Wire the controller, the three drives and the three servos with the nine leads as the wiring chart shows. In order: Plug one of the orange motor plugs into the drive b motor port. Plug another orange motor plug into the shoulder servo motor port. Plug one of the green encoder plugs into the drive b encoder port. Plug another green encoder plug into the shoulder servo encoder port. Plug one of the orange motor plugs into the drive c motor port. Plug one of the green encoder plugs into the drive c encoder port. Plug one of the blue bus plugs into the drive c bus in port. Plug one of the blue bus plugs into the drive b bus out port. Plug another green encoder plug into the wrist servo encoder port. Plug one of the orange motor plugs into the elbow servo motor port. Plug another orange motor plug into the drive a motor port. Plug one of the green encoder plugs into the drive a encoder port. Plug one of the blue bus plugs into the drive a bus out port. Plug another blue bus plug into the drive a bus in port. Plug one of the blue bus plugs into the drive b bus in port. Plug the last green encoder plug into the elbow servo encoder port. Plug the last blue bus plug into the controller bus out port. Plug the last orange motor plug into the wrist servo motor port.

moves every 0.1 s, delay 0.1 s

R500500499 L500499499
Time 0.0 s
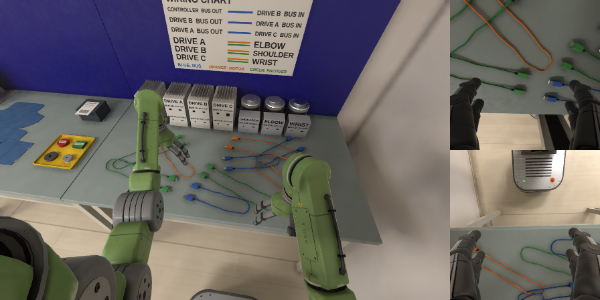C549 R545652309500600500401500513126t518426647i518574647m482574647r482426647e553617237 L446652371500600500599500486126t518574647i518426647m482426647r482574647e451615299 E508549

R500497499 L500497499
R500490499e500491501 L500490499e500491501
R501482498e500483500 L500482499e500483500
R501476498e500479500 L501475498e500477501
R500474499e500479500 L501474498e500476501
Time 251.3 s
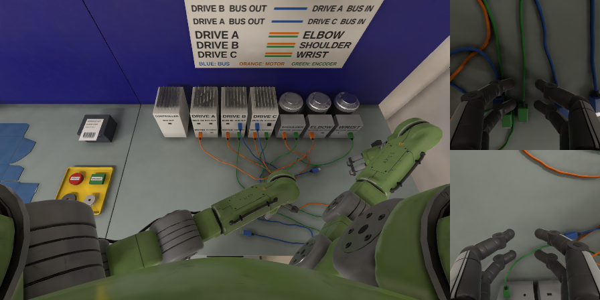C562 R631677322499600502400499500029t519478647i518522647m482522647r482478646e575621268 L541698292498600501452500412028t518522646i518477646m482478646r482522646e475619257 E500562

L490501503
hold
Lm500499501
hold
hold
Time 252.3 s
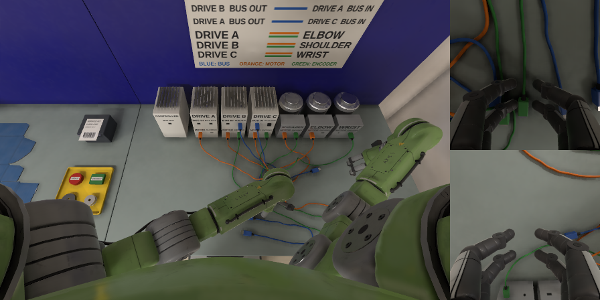C562 R631677322499600502400499500029t519478647i518522647m482522647r482478646e575621268 L538699293498600501452500412021t518518646i518480646m482482647r482518646e473620257 E500562

L499499499t500495500i500504500m500505500r500495500
Lt500495500i500504500m500505500r500495500
Lt500495500i500504500m500501500r500500499
Lt500495500i500504500m500500499r500500499
Lt500495500i500504500
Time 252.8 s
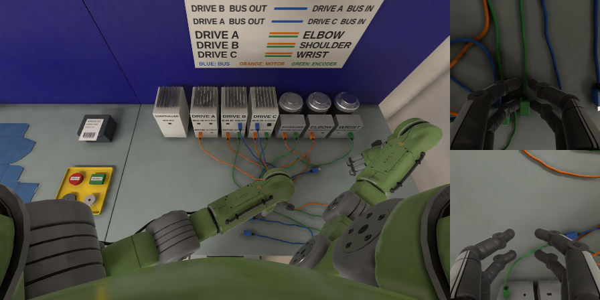C562 R631677322499600502400499500029t519478647i518522647m482522647r482478646e575621268 L538699293498600501452500412010t518511646i518485646m482485647r482515647e473620257 E500562

Lt500495500i500505500
Lt500495500i500505500r500500501
Lt500495500i500505500r500501500
Lt500495500i500505500
Li500506499
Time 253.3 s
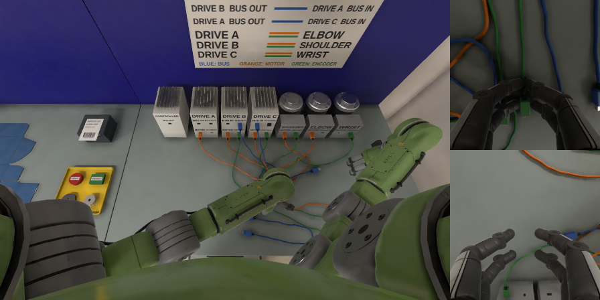C562 R631677322499600502400499500029t519478647i518522647m482522647r482478646e575621268 L538699293498600501452500412000t518505647i518490647m482485646r482517647e473620257 E500562

Li500507499
Li500508499
Lt500495498i500505498m500502500r500498500
Lt500482490i500523487m500520491r500480491
Lt500471481i500538473m500536479r500464480
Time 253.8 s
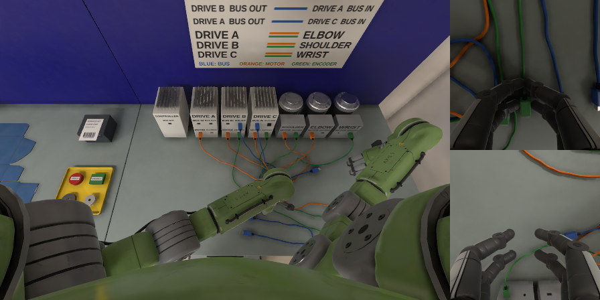C562 R631677322499600502400499500029t519478647i518522647m482522647r482478646e575621268 L538699293498600501452500412000t518504648i518491649m482485646r482517646e473620257 E500562

Lt500465475i500546463m500543470r500457471
Lm500542471
hold
Lr500460473
hold
L499496499
